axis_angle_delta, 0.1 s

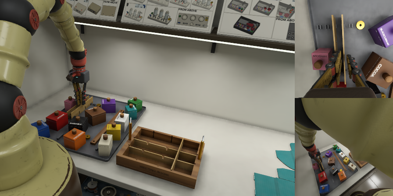R 519 491 933, 0 0 -100, 45 -89 -1, 15. Base. Camera -55 -549 1545, 65 61 -45, 71 -70 6

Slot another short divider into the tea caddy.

position: 0.1 0.0 -1.0
base: 0.0 0.0 0.0
